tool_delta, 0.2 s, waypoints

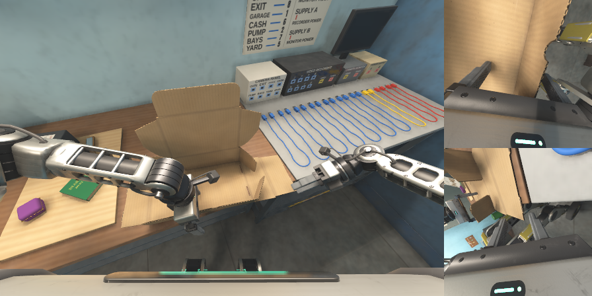R 253 479 207, -77 62 -16, 61 79 12, 46. L -72 477 134, 19 98 -3, 19 -7 -98, 107. Base. Head 0 52. Camera 497, 0 79 62, 100 0 0

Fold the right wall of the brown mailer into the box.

R501476517500500500500 L498499507499500499501 B500500500
